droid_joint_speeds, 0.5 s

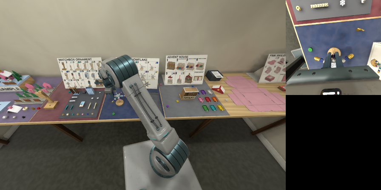R joints -32 42 -6 86 5 52 -56, 575 274 103, 0 0 -100, 98 -17 0, 12. Torso joints 505. Base. Camera 0 134 712, 65 -14 -75, -21 -98 0

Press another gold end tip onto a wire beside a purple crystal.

[0.00, -0.03, 0.00, -0.01, 0.00, 0.03, 0.00, 0.75, 0.000, 0.000, 0.000, 0.000]
